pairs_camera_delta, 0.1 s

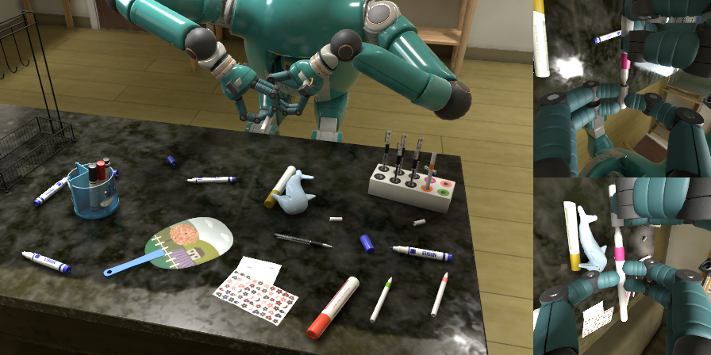R 12 -146 1282, 69 67 27, 69 -50 -52, 3, tips 0 -11 128, 12 8 130, -12 8 130. L 19 -184 1339, -69 49 53, -69 -67 -27, 4, tips 0 11 128, 12 -10 129, -12 -10 129. Base. Camera 1277, 0 -82 -57

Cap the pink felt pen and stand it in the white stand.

R: position x=+1 y=-3 z=+4 grip=-3 thumb thumb_x=+0 thumb_y=+14 thumb_z=-9 index index_x=+0 index_y=-12 index_z=-7 middle middle_x=+0 middle_y=-12 middle_z=-7 | L: position x=+0 y=+0 z=+0 grip=-4 thumb thumb_x=+0 thumb_y=-12 thumb_z=-9 index index_x=+0 index_y=+10 index_z=-6 middle middle_x=+0 middle_y=+10 middle_z=-6 | base forward=+0 left=+0 turn_left=+0.0
